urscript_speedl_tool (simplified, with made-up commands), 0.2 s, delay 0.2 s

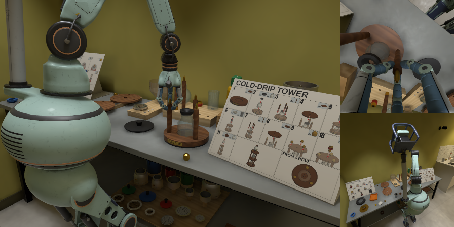R 0 334 1017, 0 100 0, -84 0 55, 14, tips 0 -15 146, 14 8 145, -12 8 146. Base. Camera 473, 0 34 94, 100 0 0

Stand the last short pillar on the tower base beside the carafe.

speedl(in_tool([0.000, 0.000, 0.000, 0.00, 0.00, 0.00]), a=5)
rq_move(204)
set_thumb([0.000, -0.034, 0.002])
set_index([0.026, 0.012, 0.002])
set_middle([-0.031, 0.014, 0.002])
set_base([0.000, 0.000, 0.00])
